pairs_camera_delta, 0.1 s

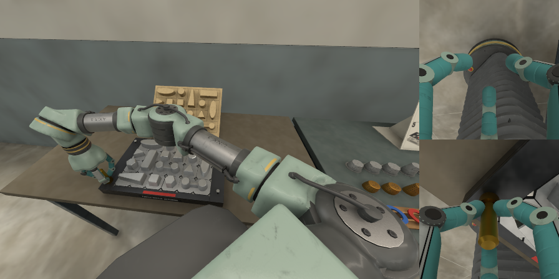R -384 138 515, 0 74 67, 99 -10 11, 11, tips 0 -14 145, 12 7 145, -11 6 144. L -504 298 275, 0 73 69, -24 -67 70, 43, tips 0 30 146, 26 -15 146, -26 -15 146. Base. Camera 493, 0 -73 -69

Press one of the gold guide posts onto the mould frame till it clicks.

R: position x=-1 y=-6 z=-3 rotation rx=+0.1 ry=+0.1 rz=-0.1 grip=+1 thumb thumb_x=+0 thumb_y=+21 thumb_z=-13 index index_x=-24 index_y=-17 index_z=-19 middle middle_x=+25 middle_y=-16 middle_z=-20 | L: position x=-1 y=+0 z=+1 grip=+1 thumb thumb_x=+0 thumb_y=+0 thumb_z=+0 index index_x=+0 index_y=+0 index_z=+0 middle middle_x=+0 middle_y=+0 middle_z=+0 | base forward=+0 left=+0 turn_left=+0.0
